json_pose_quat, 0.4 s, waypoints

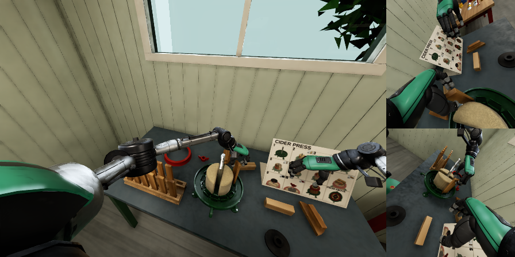R 563 -266 271, 0 0 -100, 13 99 0, 65, tips 15 6 124, 21 87 126, 4 87 126, -13 87 122, -27 89 109. L 572 -3 236, 0 -2 -100, -55 84 -2, 36, tips 14 -21 124, 23 -72 125, 7 -73 125, -10 -40 65, -22 -40 58. Base. Camera 82 34 771, 75 32 -58, 39 -92 0
{"right": {"position": [0.563, -0.266, 0.271], "rotation": [0.001, 0.064, 0.998, 0.000], "gripper": 0.065, "thumb": [0.015, 0.006, 0.124], "index": [0.021, 0.087, 0.126], "middle": [0.004, 0.087, 0.126], "ring": [-0.013, 0.087, 0.122], "little": [-0.027, 0.089, 0.109]}, "left": {"position": [0.572, -0.003, 0.236], "rotation": [0.005, 0.286, -0.958, 0.011], "gripper": 0.036, "thumb": [0.014, -0.021, 0.124], "index": [0.023, -0.072, 0.125], "middle": [0.007, -0.073, 0.125], "ring": [-0.010, -0.040, 0.065], "little": [-0.022, -0.040, 0.058]}, "base": [0.000, 0.000, 0.000]}

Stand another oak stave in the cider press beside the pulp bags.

{"right": {"position": [0.563, -0.265, 0.271], "thumb": [0.015, 0.006, 0.125], "ring": [-0.013, 0.088, 0.122], "little": [-0.027, 0.088, 0.109]}, "left": {"position": [0.573, -0.002, 0.264], "rotation": [0.005, 0.286, -0.958, 0.010], "thumb": [0.015, -0.021, 0.125], "ring": [-0.010, -0.040, 0.066], "little": [-0.021, -0.039, 0.060]}}
